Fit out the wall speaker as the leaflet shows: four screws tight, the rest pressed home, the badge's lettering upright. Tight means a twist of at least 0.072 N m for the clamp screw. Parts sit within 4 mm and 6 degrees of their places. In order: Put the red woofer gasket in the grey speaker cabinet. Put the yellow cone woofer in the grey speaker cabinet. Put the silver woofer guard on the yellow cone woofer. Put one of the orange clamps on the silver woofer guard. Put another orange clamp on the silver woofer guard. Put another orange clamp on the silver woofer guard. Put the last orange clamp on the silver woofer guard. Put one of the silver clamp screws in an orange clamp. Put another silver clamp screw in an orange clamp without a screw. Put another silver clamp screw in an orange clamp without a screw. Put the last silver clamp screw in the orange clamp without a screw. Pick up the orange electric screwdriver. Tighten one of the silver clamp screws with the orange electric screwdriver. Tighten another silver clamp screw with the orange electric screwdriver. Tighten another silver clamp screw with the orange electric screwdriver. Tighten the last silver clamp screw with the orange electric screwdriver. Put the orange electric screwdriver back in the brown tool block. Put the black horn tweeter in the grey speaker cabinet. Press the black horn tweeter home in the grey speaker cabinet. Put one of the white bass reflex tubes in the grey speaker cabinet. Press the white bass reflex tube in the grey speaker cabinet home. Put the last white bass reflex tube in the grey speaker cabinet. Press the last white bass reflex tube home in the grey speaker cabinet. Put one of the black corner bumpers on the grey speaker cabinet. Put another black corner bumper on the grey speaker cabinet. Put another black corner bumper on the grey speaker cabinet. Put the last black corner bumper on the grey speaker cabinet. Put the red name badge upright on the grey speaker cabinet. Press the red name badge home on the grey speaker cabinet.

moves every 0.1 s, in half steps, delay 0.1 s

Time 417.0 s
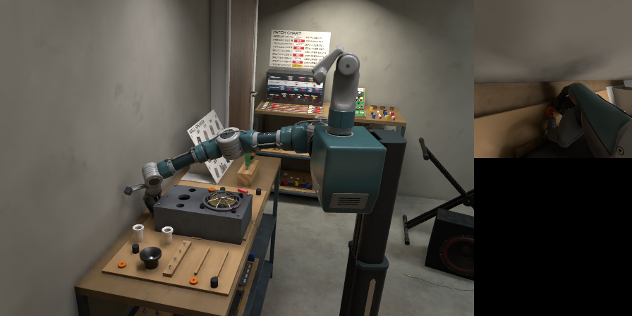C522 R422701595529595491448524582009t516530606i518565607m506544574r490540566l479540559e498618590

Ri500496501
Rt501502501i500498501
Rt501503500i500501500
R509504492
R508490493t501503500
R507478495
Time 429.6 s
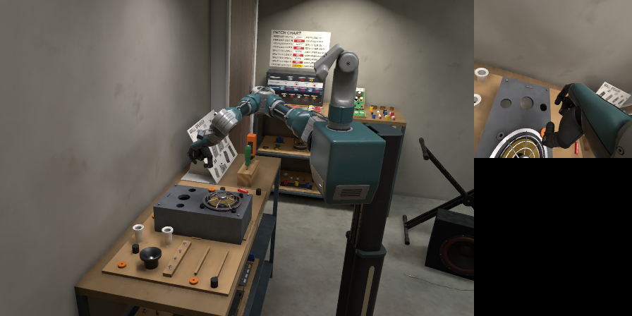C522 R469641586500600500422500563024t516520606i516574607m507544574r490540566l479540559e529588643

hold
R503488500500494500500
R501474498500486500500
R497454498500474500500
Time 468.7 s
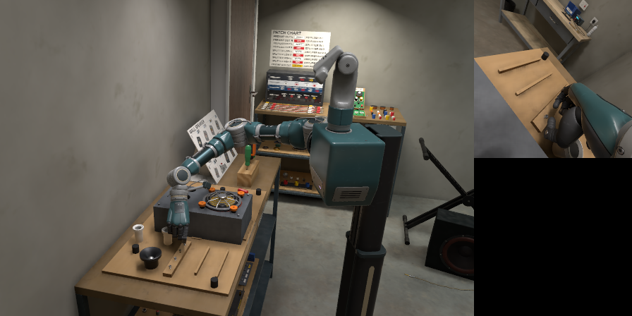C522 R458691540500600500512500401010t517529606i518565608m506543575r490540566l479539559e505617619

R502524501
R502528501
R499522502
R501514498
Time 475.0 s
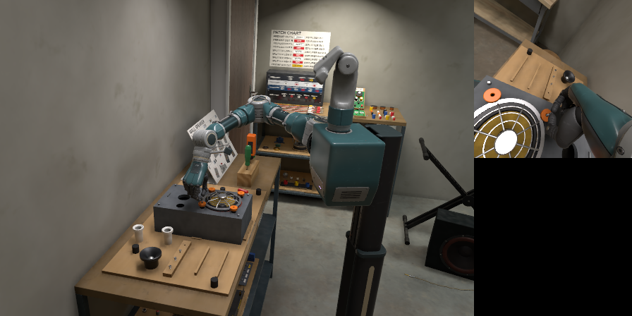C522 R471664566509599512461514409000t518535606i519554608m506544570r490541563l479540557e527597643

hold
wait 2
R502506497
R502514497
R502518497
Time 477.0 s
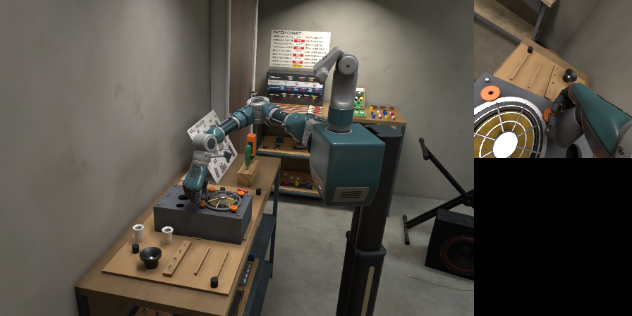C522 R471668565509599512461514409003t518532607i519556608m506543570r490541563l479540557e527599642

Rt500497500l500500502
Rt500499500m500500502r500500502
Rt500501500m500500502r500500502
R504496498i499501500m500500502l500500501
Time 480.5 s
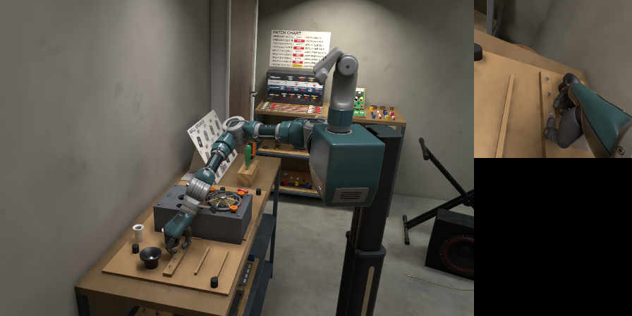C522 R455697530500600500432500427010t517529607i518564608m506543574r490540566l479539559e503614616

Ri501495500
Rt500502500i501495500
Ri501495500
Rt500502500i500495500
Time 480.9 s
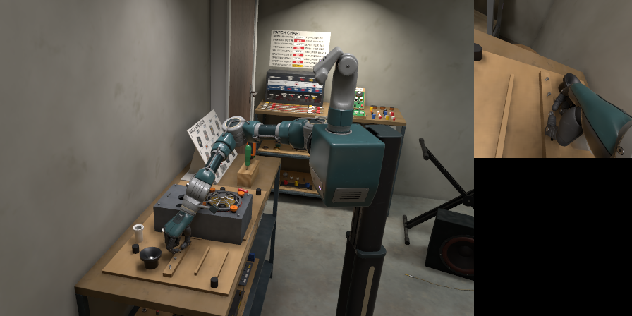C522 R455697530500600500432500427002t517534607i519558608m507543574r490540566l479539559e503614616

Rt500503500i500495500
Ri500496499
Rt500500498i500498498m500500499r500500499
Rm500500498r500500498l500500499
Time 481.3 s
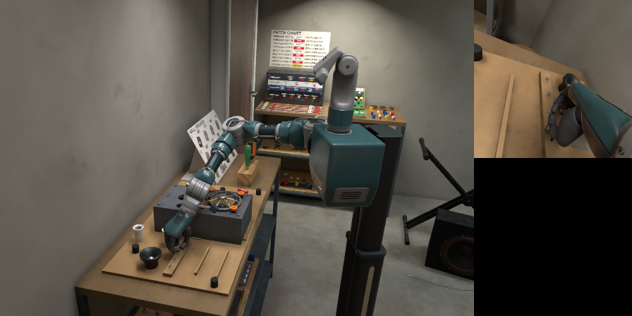C522 R455697530500600500432500427000t517536607i519554609m507543574r490540566l479539559e503614616

Rl500500498
Rm500500498r500500498
hold
hold
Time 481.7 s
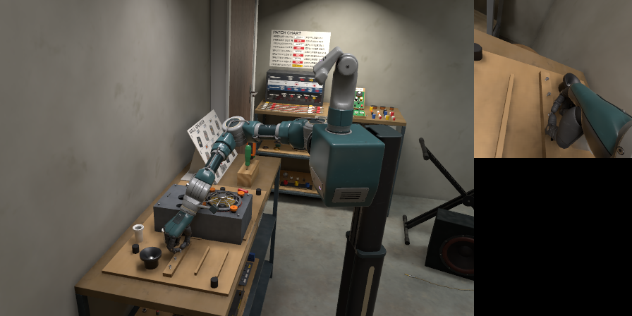C522 R455697530500600500432500427000t517535606i519554607m507543572r490540564l478539558e503614616

R502490497
R502482497
R502476497
R503476500
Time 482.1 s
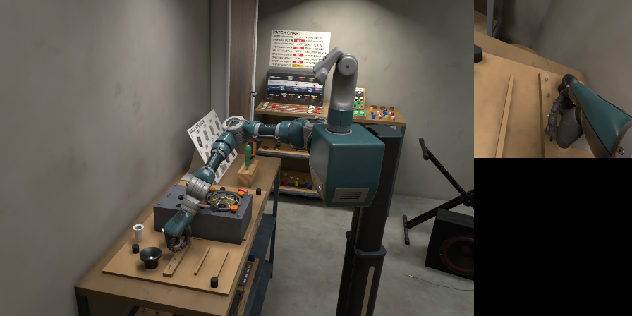C522 R455695530500600500432500427000t517535606i519554607m507543571r490540563l478539557e503613616

R503478500e499480502
R504482498
R504488495
hold
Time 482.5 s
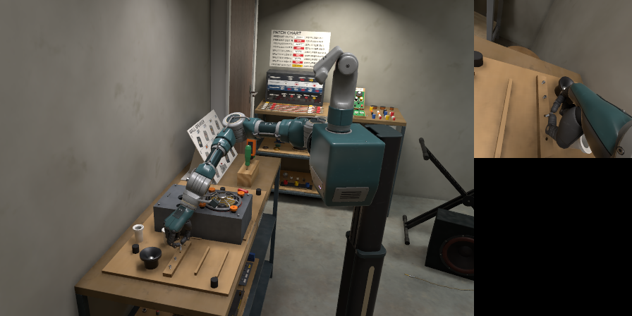C522 R455691530500600500432500427000t517535606i519554607m507543571r490540563l478539557e503610617

R501498498
hold
hold
R503484500
R503466500
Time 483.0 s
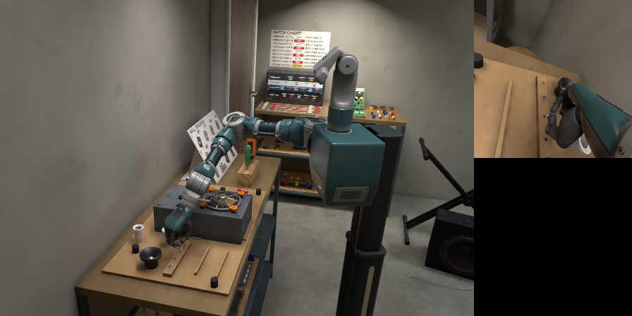C522 R455691530500600500432500427000t517535606i519554607m507543571r490540563l478539557e503610617

R504434508500496500500
R508414522500494500500
R512402546500494500500
R520410569500494500500
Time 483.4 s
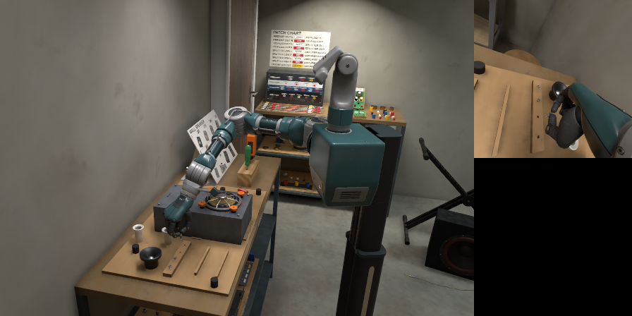C522 R455679532500600500433500426000t517535606i519554607m507543571r490540563l478539557e505604621

R521428590500492500500e564462574
R523448603501492498500e575478577
R524462608501494498500e581492574
R527470611501494498500e585498567
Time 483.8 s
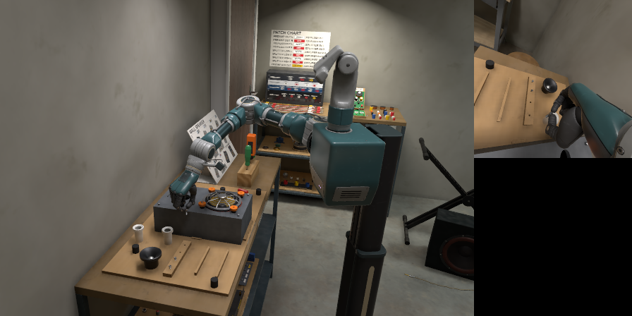C522 R459664549499600500437499423000t517535606i519554607m507543571r490540563l478539557e518596635

R529474609500494500500
R531476609501494498500
R534472608501494498500
R537472605501494498500
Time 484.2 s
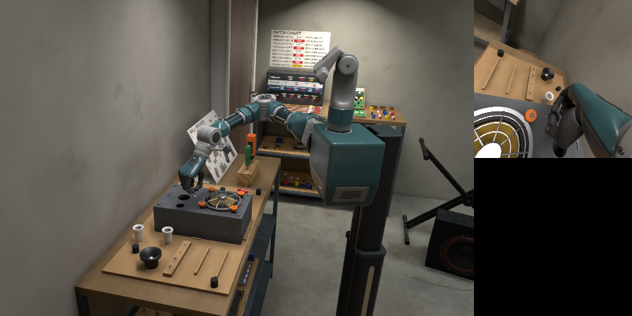C522 R465659571499600500440499420000t517535606i519554607m507543571r490540563l478539557e536597648

R544476596500494500500
R550486582500494500500
R548510558
R536534536501496498500
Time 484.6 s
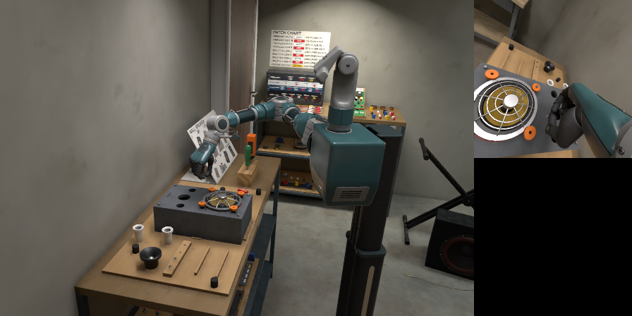C522 R473654591499600499443499418000t517535606i519554607m507543571r490540563l478539557e554600655

R519542515
R506534505501498498500
R504518498
hold
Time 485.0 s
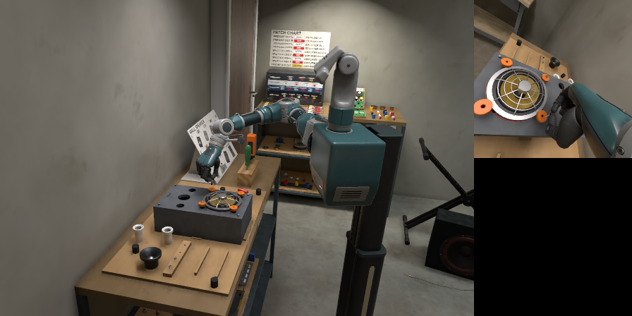C522 R478661596500600500445500417000t517535606i519554607m507543571r490540563l478539557e560602656

hold
hold
hold
R501504493
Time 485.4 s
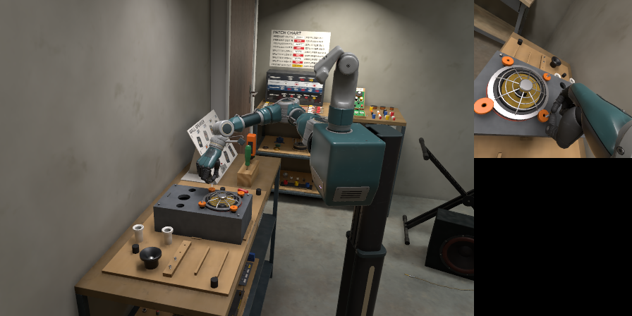C522 R478662596500600500445500416000t517535606i519554607m507543571r490540563l478539557e560602656

R501508488
hold
R504502495
hold
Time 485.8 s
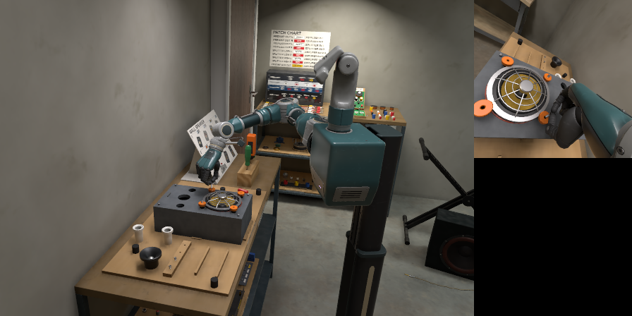C522 R478663595500600500445500417000t517535606i519554607m507543571r490540563l478539557e559602656

hold
hold
R501504498
R501506498
hold
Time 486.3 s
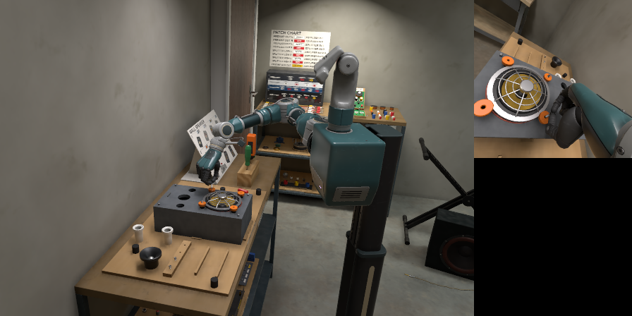C522 R478664595500600500445500417000t517535606i519554607m507543571r490540563l478539557e559602656

R504500498
hold
hold
hold
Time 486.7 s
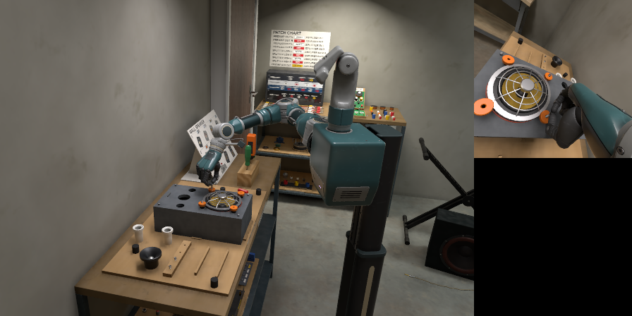C522 R478665595500600500445500417000t517535606i519554607m507543571r490540563l478539557e559602656

R501506498
R501514498
R502518497
R501514496
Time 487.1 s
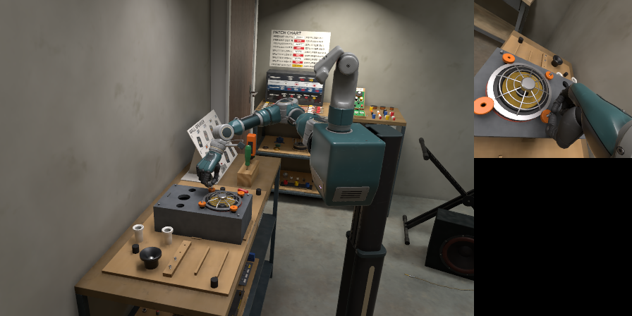C522 R478666595500600500445500417000t517535606i519554607m507543571r490540563l478539557e559602656

R502508497
R502502497
Rt500501500m500500499r500500499l501500499
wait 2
Ri500499500
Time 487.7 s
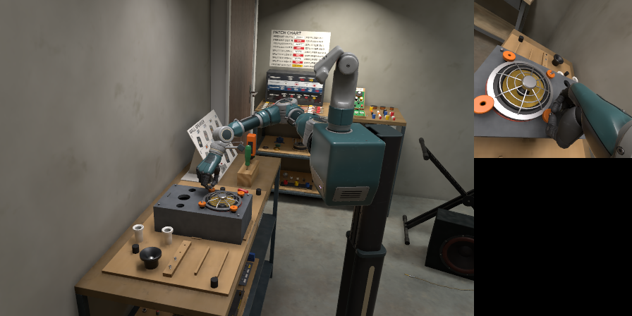C522 R478668595500600500445500417000t517534606i519554608m507543570r490540563l479539557e558602656

Rt500500499i500501500m500500501r500500501l500500501
Rt500499500
Rt500498500i500502500
Rt500497500i499503500
Rt500497500i499504500
Rt500496500i499508500m500500501r500500501l500500501
Rt500499500m500500502r500500502
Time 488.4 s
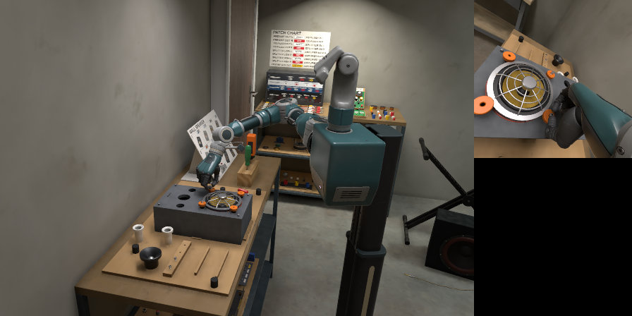C522 R478668595500600500445500416004t517531606i519557607m507544571r490540563l479539557e558602656

Rl500500502
Rt501501500m499500502
R502492497500498500500t501499500i500502500r500500501
R501478496500494500500
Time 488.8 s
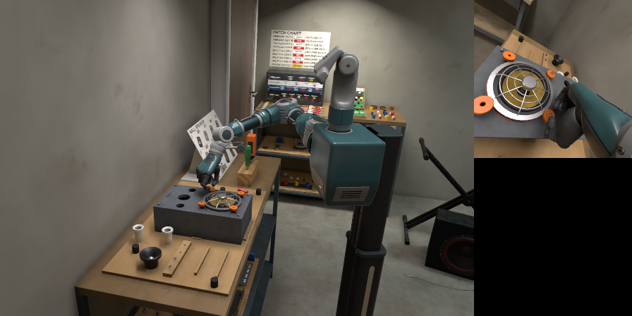C522 R478668595500600500445500416008t517530606i518563607m506543574r490540565l478539559e558602656

R497466485500490500500t500499500
R492462465500484500500
R484470436500480500500e447486483
R475486412500478500500e421482474
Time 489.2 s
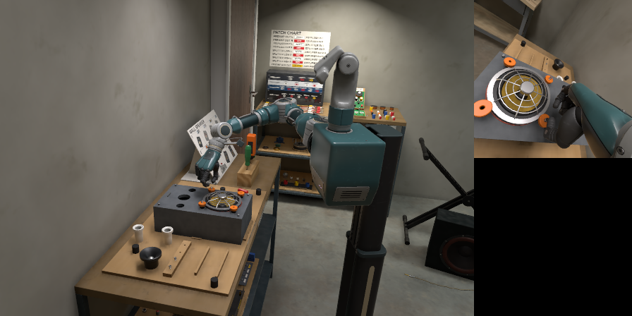C522 R477663592500600500451500413010t518529606i518565607m506543574r490540566l478539560e555601655

R472502394500478500500e406482464
R471510388502476501500e399486454
R472510386500476500500
R471510388499476502500
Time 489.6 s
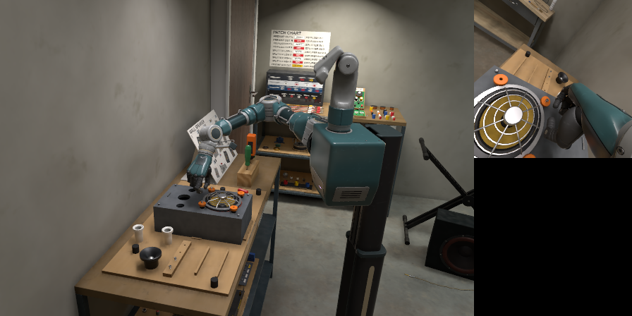C522 R471662573500600500465500406010t517529606i518565607m506543574r490540566l478539560e537598649

R470510390499478502500
R468510388499478502500
R468510388500478500500e415502417
R468512388500476500500
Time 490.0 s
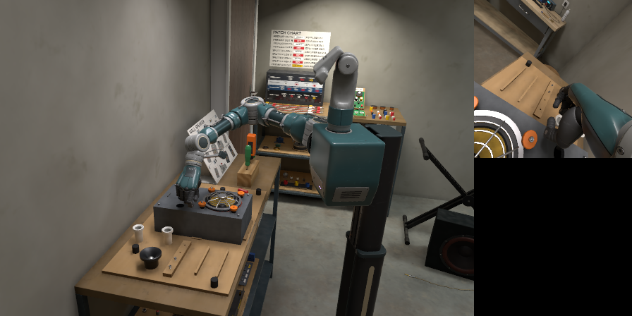C522 R464664551500600500481500402010t517529606i518565607m506543574r490540566l478539560e518598635

R470510390499476502500
R471514391499478502500
R469520394499476502500e442524399
R469534394499474502500
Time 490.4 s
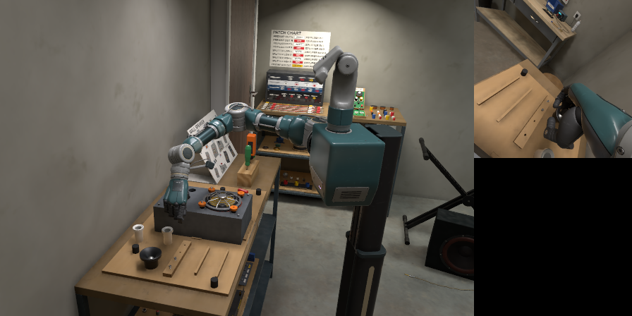C522 R457667529501600500497500400010t517529606i518565607m506543574r490540566l478539560e503601617

R472552406500472503500
R479574423502472501500
R485582448500474500500
R494580469499478502500
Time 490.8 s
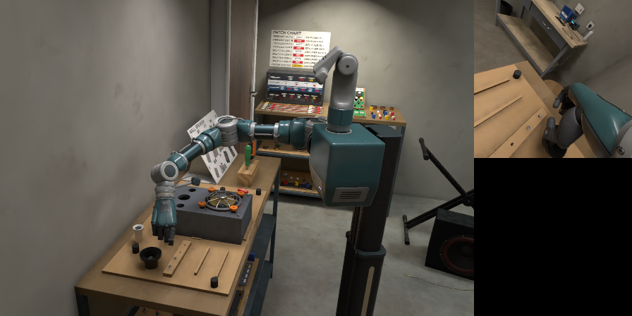C522 R451677510500600500516500401010t517529606i518565607m506543574r490540566l478539560e494609595

R499564489499484502500e501538460
R502542497500490503500e501524476
R501522498e501514486
R503510500500498500500
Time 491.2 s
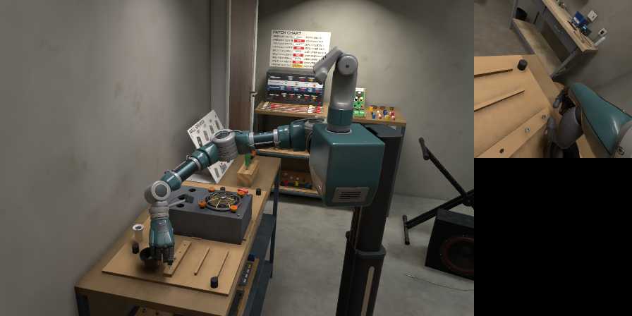C522 R450690506500600500528500404010t517529606i518565607m506543574r490540566l478539560e493618585

hold
hold
hold
R503510500
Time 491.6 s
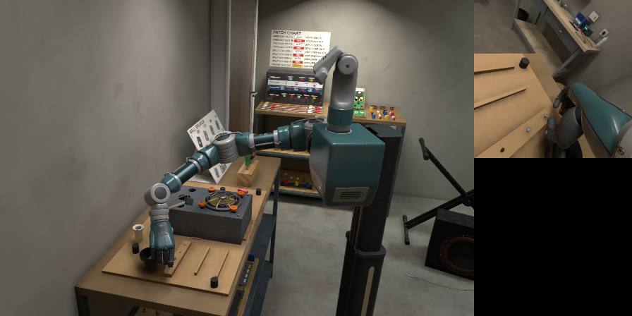C522 R450692506501600500529499404010t517529606i518565607m506543574r490540566l478539560e493620585

R504522501
R506528502
R506522499
R504512498
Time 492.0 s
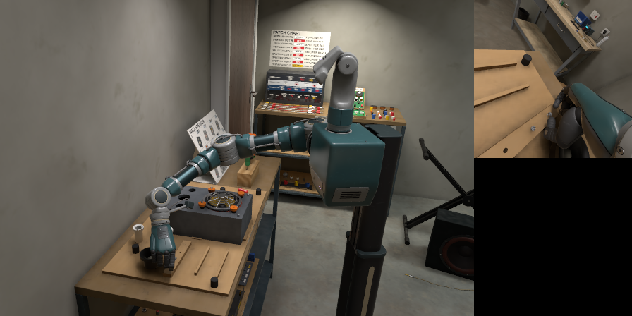C522 R450696507501600500529500404010t517529606i518565607m506543574r490540566l478539560e494622585

hold
R501500498
Rt500503500i500498500
Rt500505500i500495500
hold
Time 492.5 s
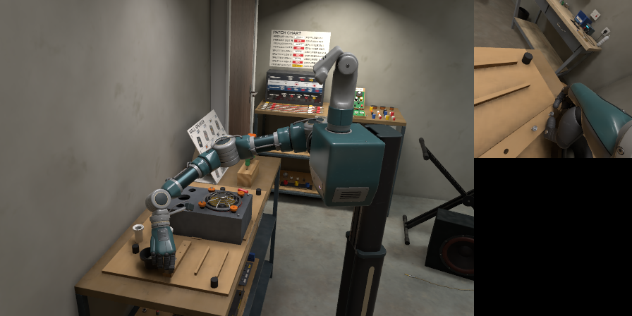C522 R450697507501600500529500404008t517530606i518564608m506543574r490540566l478539560e494623584

Ri500495500
Ri501495500
Rt500501500i501495500
Rt500502500i501495500
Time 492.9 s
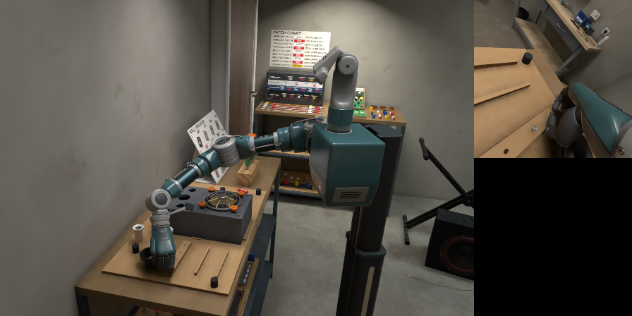C522 R450697507501600500529500404002t517534606i518558608m506543574r490540566l478539560e494623584

Rt500503500i500495500
Rt500503500i500495500
Rt500499499i500499499
Rt500500499m500500499r500500499l501500499
